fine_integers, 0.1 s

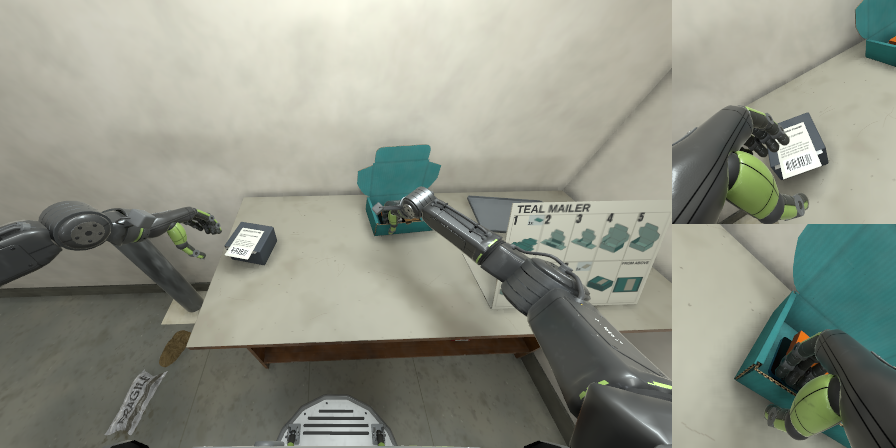R 652 -183 871, 0 0 -100, 99 13 0, 31, tips 15 24 124, 21 70 126, 4 70 126, -13 71 122, -27 73 109. L 458 313 1020, 3 -35 -94, -99 14 -8, 58, tips 15 -10 124, 21 -83 125, 4 -83 125, -12 -83 121, -27 -85 109. Base. Head 0 46. Camera 104 2 1448, 69 0 -72, 0 -100 0
65195,-18304,87052,-20671,-23625,-11,3129,1505,2359,12448,2091,7019,12581,418,6957,12577,-1273,7074,12163,-2748,7274,10938,45826,31311,101957,18897,-22029,4261,5762,1510,-1030,12424,2123,-8282,12533,377,-8304,12545,-1216,-8326,12138,-2733,-8544,10939,0,0,0,10,8004

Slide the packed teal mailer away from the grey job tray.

65201,-18317,87046,-20671,-23621,-7,2543,1505,2759,12448,2091,6519,12581,418,6557,12577,-1273,6774,12163,-2748,6974,10938,45829,31310,101958,18897,-22025,4257,5772,1539,-1045,12427,2122,-8284,12535,382,-8360,12549,-1212,-8320,12141,-2730,-8476,10925,0,-12,0,35,7999
